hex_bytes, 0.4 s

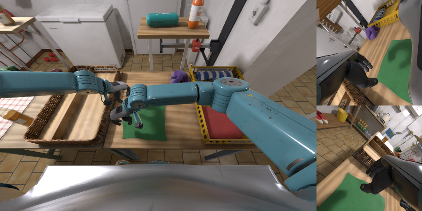R -167 483 209, 0 100 0, -100 0 4, 34, tips 16 22 124, 21 71 125, 4 71 125. L -182 465 345, 0 100 1, -57 0 -82, 33, tips 15 -23 124, 21 -71 125, 4 -71 125. Base. Head 0 57. Camera 581, 0 84 54, 100 0 0

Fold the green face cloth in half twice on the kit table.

7FF8057FD7F58007FAA408008008008008008008008008007D57C282A802804B7CA7F800800800800800800800800800800800800800800
